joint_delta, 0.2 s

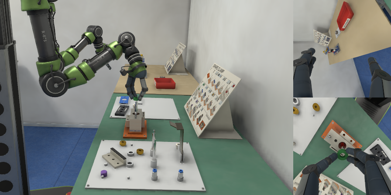R joints -11 0 122 -39 -104 -124, 460 -212 957, 0 0 -100, -50 87 0, 21, tips 0 -20 145, 12 18 146, -12 18 146. L joints 35 -4 130 0 -106 0, 468 491 1025, 71 50 -50, -41 -28 -87, 126, tips 0 75 145, 12 -74 147, -12 -74 147. Torso joints 662. Base. Camera 188 -1301 1282, 27 92 -28, 96 -27 4

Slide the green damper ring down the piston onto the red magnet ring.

R493515478483485487485t500508498i500494498m500495498 B500500500
